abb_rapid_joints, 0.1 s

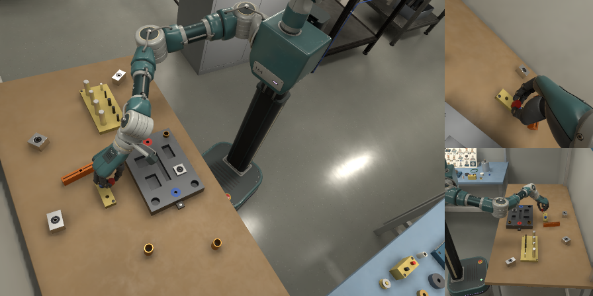R joints 77 27 -85 73 48 -65 60, 712 -84 84, 0 0 -100, 99 -11 0, 11, tips 15 33 124, 23 60 125, 6 60 125, -10 42 58, -22 41 53. Torso joints 730. Base. Camera 930 325 980, -53 -24 -81, -65 73 21
MoveAbsJ [77.4,27.1,-84.5,73.1,47.6,-64.9,60.4], vmax, fine, tool0;
g_MoveTo 11.4;
Set_thumb [15.4,33.3,123.9];
Set_index [23.3,59.7,125.2];
Set_middle [5.9,59.6,125.4];
Set_ring [-10.0,41.5,57.8];
Set_little [-21.6,40.9,52.6];
Set_torso [730.0];
Set_base [0.0,0.0,0.0];

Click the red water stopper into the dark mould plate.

MoveAbsJ [77.2,34.9,-85.0,87.6,45.6,-69.1,66.1], vmax, fine, tool0;
g_MoveTo 0.0;
Set_thumb [16.5,53.4,116.8];
Set_index [21.4,49.0,121.3];
Set_middle [5.7,49.0,120.1];
Set_ring [-9.9,42.2,56.5];
Set_little [-21.6,41.5,51.2];
